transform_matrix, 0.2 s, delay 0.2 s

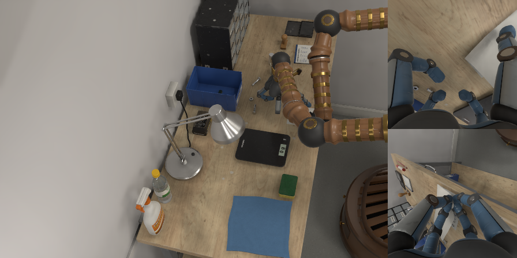R 509 -28 22, 12 -66 -74, 60 64 -47, 4, tips 0 -12 179, 13 0 179, 1 12 179, -13 0 180. L 691 -92 30, -1 0 -100, -100 -9 1, 149, tips 0 133 167, 34 0 132, 0 -35 132, -34 0 132. Camera 495 1227 1710, 26 -53 -81, -95 -28 -13
right matrix: -0.789 0.604 0.116 0.509 0.394 0.642 -0.658 -0.028 -0.472 -0.473 -0.744 0.022; gripper: 0.004; thumb: 0.000 -0.012 0.179; index: 0.013 0.000 0.179; middle: 0.001 0.012 0.179; ring: -0.013 0.000 0.180
left matrix: 0.089 -0.996 -0.005 0.691 -0.996 -0.089 0.002 -0.092 -0.003 0.005 -1.000 0.030; gripper: 0.149; thumb: 0.000 0.133 0.167; index: 0.034 0.000 0.132; middle: 0.000 -0.035 0.132; ring: -0.034 0.000 0.132

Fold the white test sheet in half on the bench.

right matrix: -0.789 0.603 0.116 0.509 0.394 0.642 -0.658 -0.028 -0.471 -0.473 -0.744 0.021; gripper: 0.001; thumb: 0.000 -0.009 0.178; index: 0.012 0.000 0.178; middle: 0.000 0.011 0.178; ring: -0.010 0.000 0.179
left matrix: 0.090 -0.996 -0.004 0.730 -0.996 -0.090 0.003 -0.092 -0.004 0.004 -1.000 0.015; gripper: 0.147; thumb: 0.000 0.133 0.168
